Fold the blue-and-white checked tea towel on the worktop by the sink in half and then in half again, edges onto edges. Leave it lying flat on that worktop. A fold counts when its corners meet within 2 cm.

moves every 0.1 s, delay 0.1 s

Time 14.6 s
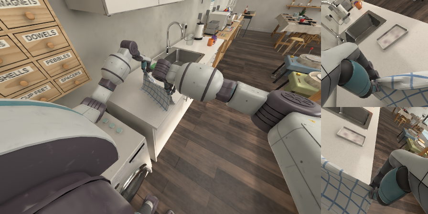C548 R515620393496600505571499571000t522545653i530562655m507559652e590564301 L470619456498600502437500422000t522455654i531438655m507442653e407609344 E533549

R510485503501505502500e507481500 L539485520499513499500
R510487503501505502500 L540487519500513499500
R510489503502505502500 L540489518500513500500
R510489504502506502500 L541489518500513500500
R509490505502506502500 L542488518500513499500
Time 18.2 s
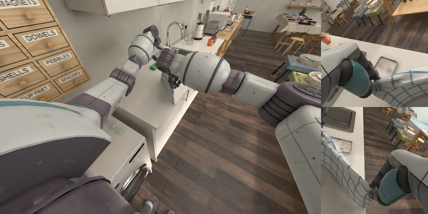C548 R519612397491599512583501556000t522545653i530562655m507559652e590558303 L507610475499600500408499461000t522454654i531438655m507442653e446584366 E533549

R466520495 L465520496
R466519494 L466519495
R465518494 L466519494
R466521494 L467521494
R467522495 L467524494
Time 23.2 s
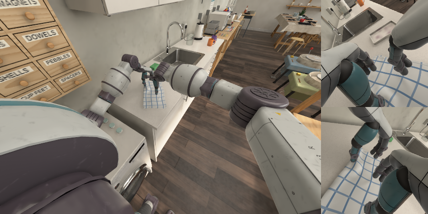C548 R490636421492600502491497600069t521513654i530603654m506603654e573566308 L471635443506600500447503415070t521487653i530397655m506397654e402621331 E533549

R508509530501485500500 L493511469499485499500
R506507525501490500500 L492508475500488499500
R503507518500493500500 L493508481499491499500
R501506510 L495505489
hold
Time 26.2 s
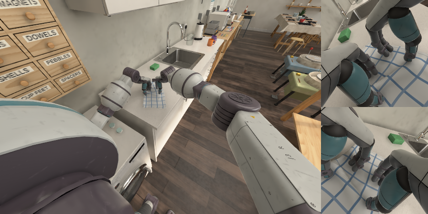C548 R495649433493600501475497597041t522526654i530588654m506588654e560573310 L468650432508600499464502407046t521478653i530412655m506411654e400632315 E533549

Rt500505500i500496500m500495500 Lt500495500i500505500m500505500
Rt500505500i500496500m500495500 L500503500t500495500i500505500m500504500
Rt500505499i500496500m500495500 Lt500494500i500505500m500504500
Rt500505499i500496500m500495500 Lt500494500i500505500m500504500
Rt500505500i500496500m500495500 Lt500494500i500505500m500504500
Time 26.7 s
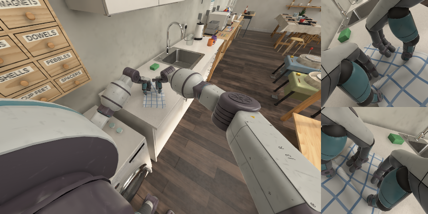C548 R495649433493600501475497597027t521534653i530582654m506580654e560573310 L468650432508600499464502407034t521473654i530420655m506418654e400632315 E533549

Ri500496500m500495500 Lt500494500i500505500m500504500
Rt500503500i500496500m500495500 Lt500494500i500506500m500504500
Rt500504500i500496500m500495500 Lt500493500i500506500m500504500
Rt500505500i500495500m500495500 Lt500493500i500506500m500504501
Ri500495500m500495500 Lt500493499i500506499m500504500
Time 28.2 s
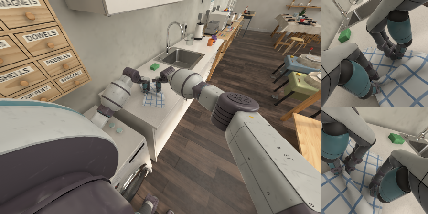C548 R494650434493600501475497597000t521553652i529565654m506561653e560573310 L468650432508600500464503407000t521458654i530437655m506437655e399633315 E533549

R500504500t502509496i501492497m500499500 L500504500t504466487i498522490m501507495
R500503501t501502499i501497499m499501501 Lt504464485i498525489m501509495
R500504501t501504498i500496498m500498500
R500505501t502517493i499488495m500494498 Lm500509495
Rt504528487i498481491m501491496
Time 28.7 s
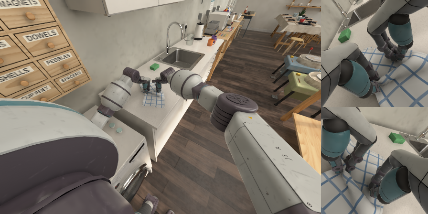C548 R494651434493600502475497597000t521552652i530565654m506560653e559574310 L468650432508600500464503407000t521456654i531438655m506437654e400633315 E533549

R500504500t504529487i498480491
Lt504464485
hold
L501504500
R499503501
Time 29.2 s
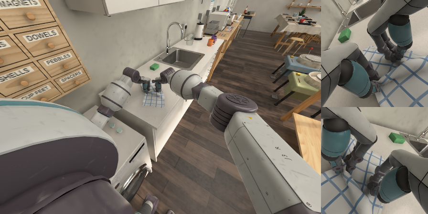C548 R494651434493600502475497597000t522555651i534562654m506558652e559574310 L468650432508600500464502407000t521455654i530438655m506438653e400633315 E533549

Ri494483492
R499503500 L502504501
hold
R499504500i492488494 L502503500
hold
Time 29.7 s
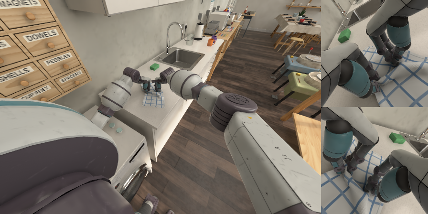C548 R494651434493600502475497597000t522558650i537559653m506558652e559574310 L469650432508600500464502407000t521456654i530438655m506438653e400633315 E533549

R499503501i493486493
R499504501i498481491 L502504501
Ri500479490
hold
R500504500 L501504501
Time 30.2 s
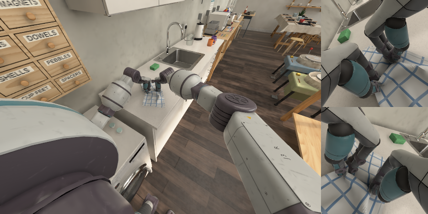C548 R493651434493600502475497597000t519559650i529565655m505559653e558574310 L469650432508600500464502407000t521456654i530438655m506438653e400633315 E533549

R499504500 L502504501
Rm501492496
hold
R499504500 L502504500
hold
R499504500 L502503501
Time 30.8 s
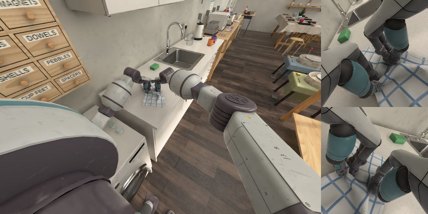C548 R493651434493600502476497597000t520559650i531564654m505559652e558574310 L470650432508600500464502407000t521455654i530438655m506438653e401633315 E533549

R499504500 L502504501
R498504500
hold
L502504501
R499504501
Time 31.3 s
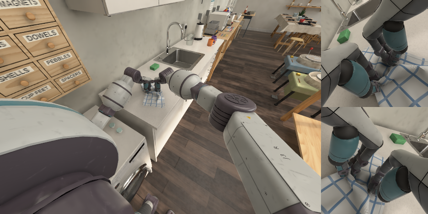C548 R492651434493600502475497597000t520559650i531564654m505559652e558574310 L470650432508600500464502407000t521455654i530438655m506438653e401633316 E533549

hold
hold
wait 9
R500500500 L500499500
R500495500 L500495500
R501490501 L499489501
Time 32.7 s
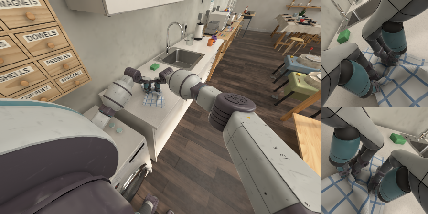C548 R492651433493600502476497597000t520559650i531564654m505559653e558574310 L470649432508600500464502407000t521456654i530438655m506438653e401633316 E533549

R502485500 L499485500
R502484499 L498484499
R502486499 L498487499
R501492500 L498492500
Rt504511495i498487494m501498498
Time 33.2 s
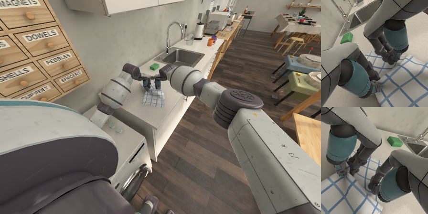C548 R493644433493600502476497597000t520559650i531564654m505559653e561570311 L470642432508600500464503407000t521456654i530438655m506438653e400631318 E533549

Rt503505498i499492497m500501500
Rt502500499i499495498m500502501
Rt500493501i500499500m499504502
R500499499t500491501i500500501m499504502
R500493500i500501500m499505502 L500501500
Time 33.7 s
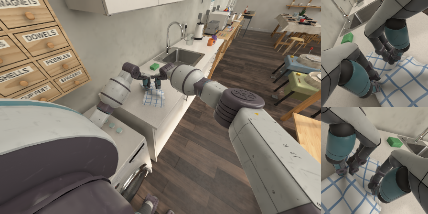C548 R493643433493600501476497597000t520558649i532565655m505560653e561569310 L470642432508600500464503407000t521456654i530438655m506438653e400630318 E533549

R500487500t499492501i501501500m498505502
R500484499t499488502i501509502m498509502
R501486497t500477503i501524503m499520502
R501492496t501470502i499525501m501528501
R501497497t501476501i499522499m501519500
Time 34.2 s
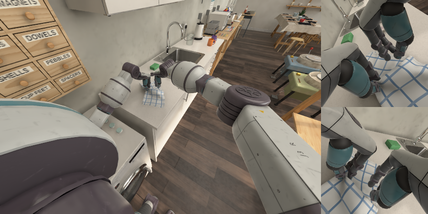C548 R493637433493600502475497597012t519542652i533575657m502573656e564566311 L470642432508600500464503407000t521456654i530438655m506438653e400630318 E533549

R500501497t501487500i498514498m502515499
R500501497i498506498m502507499
R501501497
R501500497t501500500m501501499
hold
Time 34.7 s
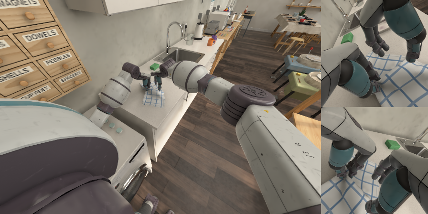C548 R494637431493600501476497597058t520518653i530597655m505597655e566566310 L470642432508600500464503407000t521456654i530438655m506438653e400630318 E533549

Rt501501500i500499499
hold
hold
R499508500
R499520501
R498529501
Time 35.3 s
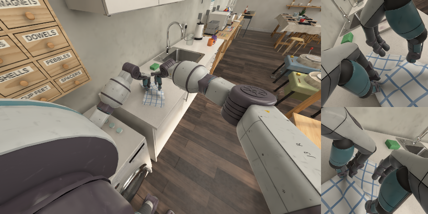C548 R494637431493600501475497597057t521519653i530596654m505597655e566566310 L470642432508600500464503407000t521456654i530438655m506438653e400630318 E533549

R498528501
R498521501
R500515500
R500510500
R500506500
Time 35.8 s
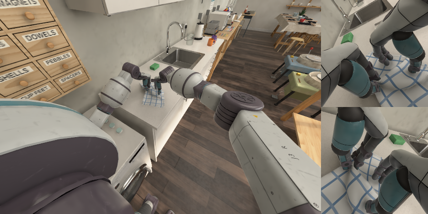C548 R493649431493600501475497597057t521519653i530596654m505597655e562572309 L470642432508600500464503407000t521456654i530438655m506438653e400630318 E533549

R500504500
R499504500
Rt500503501i500497501m500496500
R499503500t500504501i500496501m500495500
Rt500505500i500496500m500495500
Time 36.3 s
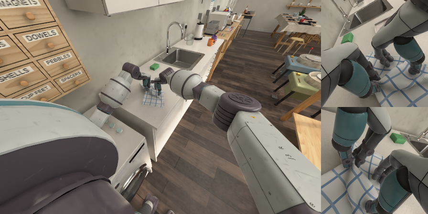C548 R493651431493600501475497597056t521519653i530596654m505596654e561573310 L470642432508600500464503407000t521456654i530438655m506438653e400630318 E533549

Rt500505500i500494500m500495500
R500504501t500505500i500494500m500495500
Rm500495500
R500503500t500505500i500494500m500495500
Rt500505500i500494500m500495500
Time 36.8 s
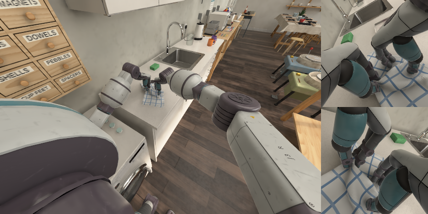C548 R493651431493600501475498597043t521524653i530587655m506588654e561573310 L470642432508600500464503407000t521456654i530438655m506438653e400630318 E533549

R500503501t500506500i500494500m500495500
Rt500506500i500494500m500495500
Rt500506500i500494500m500495500
Rt500506500i500494500m500495500
Rt500506500i500494500m500495500
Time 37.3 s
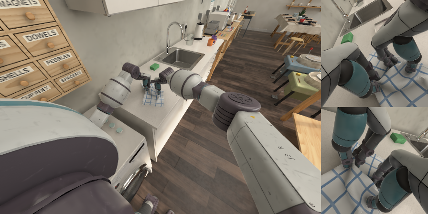C548 R493651431493600501475498597029t521530654i530578655m506580654e561573310 L470642432508600500464503407000t521456654i530438655m506438653e400630318 E533549

Rt500506500i500494500m500495500
Rt500507500i500493500m500495500
Rt500507500i500493500m500495500
Rt500507499i500493499m500495500
Rt500507499i500493499m500495500
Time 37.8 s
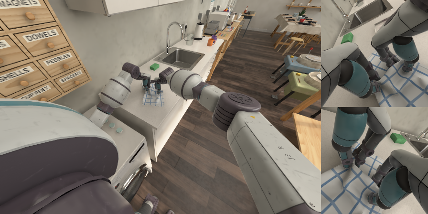C548 R493651431493600501475497597012t521538654i530569655m506573655e561573310 L470642432508600500464503407000t521456654i530438655m506438653e400630318 E533549

Rt500506500i500494499m500495500
Rt500505500m500495500
Rt500506500m500495500
Rt500501499m500495500
Rt500504499i499498499m500499500
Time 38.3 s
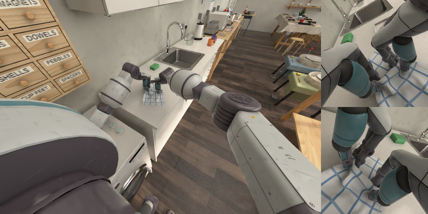C548 R493651432493600501475497597001t521543654i531563655m506566655e561573310 L470642432508600500464503407000t521456654i530438655m506438653e400630318 E533549

Rt502516495i499490496m501496498
Rt503528490i498482493m501493496
Rt504536485i498476489m501490494
hold
hold
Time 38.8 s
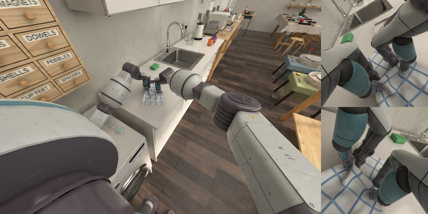C548 R493651431493600501475497597000t520545653i528563655m506562653e561573310 L470642432508600500464503407000t521456654i530438655m506438653e400630318 E533549

hold
R499503500
hold
hold
R499504500
hold
R498503500
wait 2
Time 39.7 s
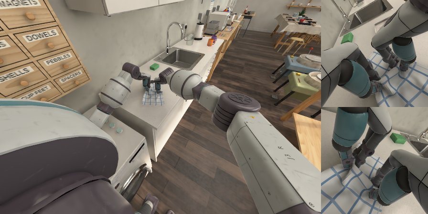C548 R492651432493600501475497597000t521545653i531563655m506561653e561573310 L470642432508600500464503407000t521456654i530438655m506438653e400630318 E533549

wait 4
R498503500
hold
hold
R499504500
hold
R499503500
hold
hold
hold
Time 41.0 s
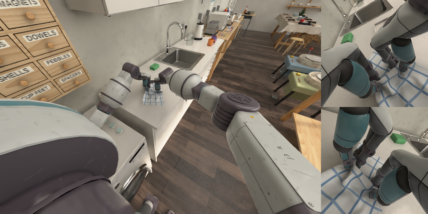C548 R492651431493600501475497597000t521545653i531563655m506561653e560573310 L470642432508600500464503407000t521456654i530438655m506438653e400630318 E533549

R499494500 L500495501
R500484500500501500500 L501489501500501500500
R502470502 L502481503500502500500
R504462502500502500500 L503476504500502501500
R505459502500503500500 L504472506500503501500
R507459503499504500500 L506469507499504500500
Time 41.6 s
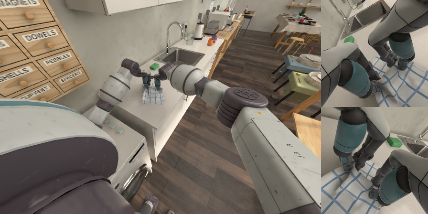C548 R492641432493600502477497597000t521545653i531563655m506561653e564567310 L470635433507600500462503407000t521456654i530438655m506438653e400628321 E533549

R509460505499505500500 L508466510499505500500
R510462507499506500500 L510463514500507501500
R512464508499508499500 L512463517500508501500
R515466509499509499500 L513465518499509501500
R517469511499510499500 L515468521499511501500
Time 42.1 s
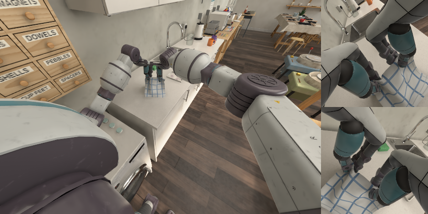C548 R497620435494600501487498599000t521545653i531563655m506561653e567555312 L475618438506600499453502412000t521456654i530438655m506438653e403618334 E533549

R519474512498511499500 L517473523500512501500
R517481511499510499500 L516481521500511500500
R514488509499508499500 L513488517500508500500
R509495505500505500500 L507494509500505500500
hold
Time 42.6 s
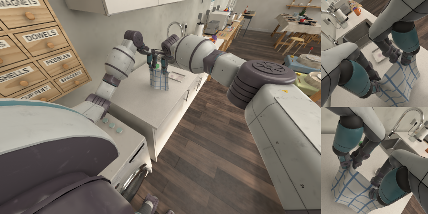C548 R506609440495600500504500600000t521546653i531563655m506561653e565547313 L482605448504600497438500422000t521455654i530438655m506438653e412607347 E533549

hold
hold
hold
hold
hold
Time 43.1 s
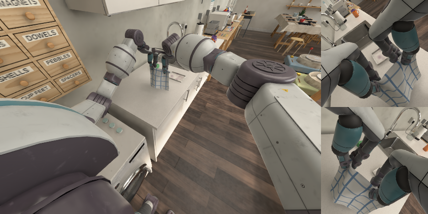C548 R507608440495600501506499600000t521546653i531563655m506561653e565547313 L483604449504600497436500423000t521455654i530438655m506438653e413606348 E533549

hold
hold
hold
hold
hold
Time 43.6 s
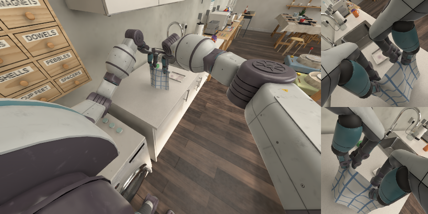C548 R507608440495600501506499600000t521546653i531563655m506561653e565547313 L483605449504600497437500423000t521455654i530438655m506438653e413607348 E533549

hold
hold
hold
hold
hold
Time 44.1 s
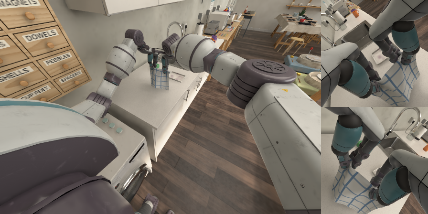C548 R507608440495600501506500600000t521546653i531563655m506561653e565547313 L483605449504600497437500423000t521455654i530438655m506438653e413607348 E533549

hold
hold
hold
hold
hold
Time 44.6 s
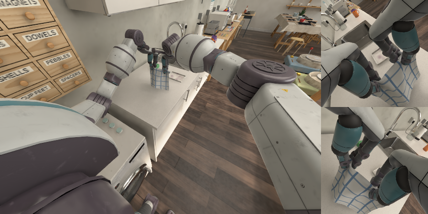C548 R507608440495600501506500600000t521546653i531563655m506561653e565547313 L483605449504600497437500423000t521455654i530438655m506438653e413607348 E533549

hold
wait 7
R499506495 L498508496
R496513488 L496517491
R494517481 L494522484
R492515476e519507495 L492519479
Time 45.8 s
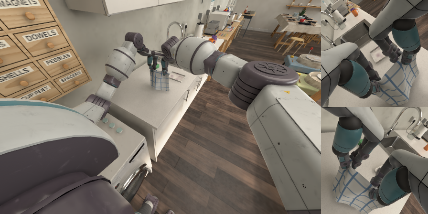C548 R505612437494600501506500600000t521546653i531563655m506561653e566548312 L482609447504600497437500423000t521455654i530438655m506438653e411608346 E533549

R491511472e520510493 L490515474
R490509470e520518493 L488512470e482516478
R490508470e518517493 L488509469
R490509470499500500500e516511494 L489510469
R491508471e515505494 L489509470m501508496
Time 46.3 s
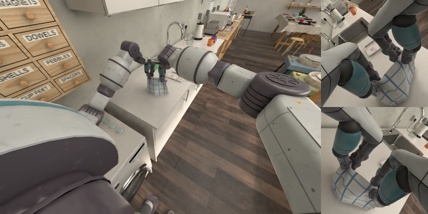C548 R500617423495600501506499600000t521546653i531563655m506561653e576554309 L477616433504600497437501423000t521455654i531438655m506438653e403616336 E533549

R490508471 L488510470
R491508474 L489509472
R492505479 L491506477
R496504487 L495504487
L498503495
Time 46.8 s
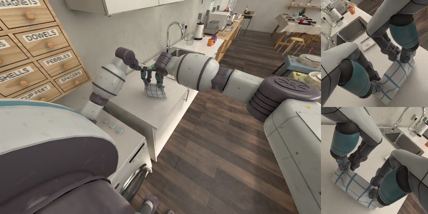C548 R496620411495600501506499600000t521546653i531563655m506561653e583556307 L472619420504600498437501423000t521455654i531438655m506438653e394621325 E533549

hold
hold
hold
hold
L499500500
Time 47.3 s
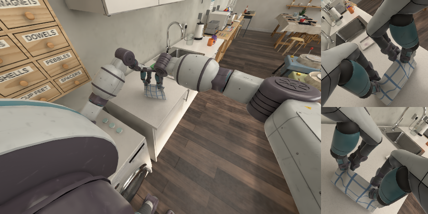C548 R495621410495600501506500600000t521546653i531563655m506561653e583556306 L472620419504600497437500423000t521455654i531438655m506438653e393622324 E533549

hold
hold
hold
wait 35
R498504493 L497504493
R495509485 L495509485
